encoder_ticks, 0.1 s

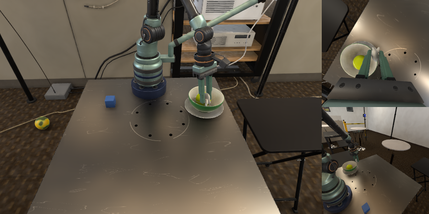R joints -42 -1 138 31 -170, 245 220 120, 15 14 -98, 53 -85 -4, 23. Camera 831 25 570, -77 3 -64, 4 100 0
1571,2035,3622,2399,114,23

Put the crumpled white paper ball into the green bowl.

1475,2051,3588,2462,125,20
